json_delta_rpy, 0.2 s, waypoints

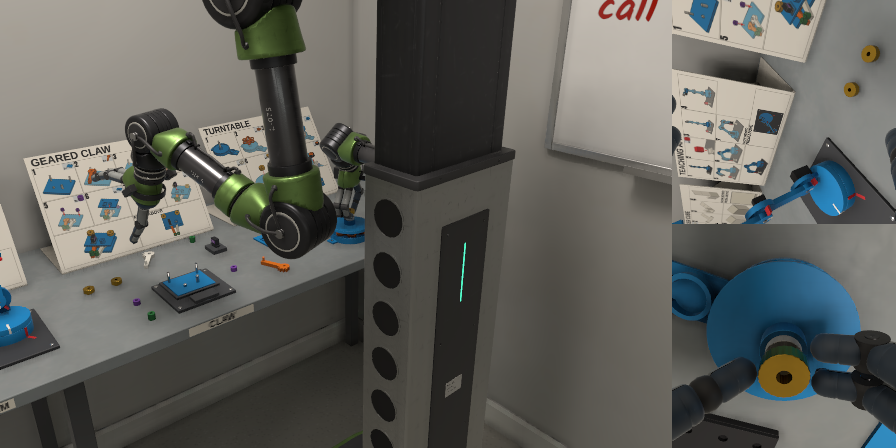R 408 -265 64, 0 0 -100, -41 91 0, 30, tips 0 -24 130, 12 23 131, -12 23 131. L 464 341 232, 80 21 -56, -54 -14 -83, 126, tips 0 75 145, 12 -74 147, -12 -74 147. Base. Camera -733 751 692, 70 -59 -39, -65 -76 -1

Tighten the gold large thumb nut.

{"right": {"position": {"x": -0.5, "y": 0.3, "z": -0.6}, "rotation": {"roll": -0.2, "pitch": 0.0, "yaw": 20.0}, "thumb": {"thumb_x": 0.0, "thumb_y": 0.5, "thumb_z": -0.1}, "index": {"index_x": 0.0, "index_y": 0.1, "index_z": -0.1}, "middle": {"middle_x": 0.0, "middle_y": -0.7, "middle_z": -0.1}}, "left": {"position": {"x": 0.1, "y": 0.1, "z": 0.0}}, "base": {"forward": -0.2, "left": 0.0, "turn_left": 0.0}}
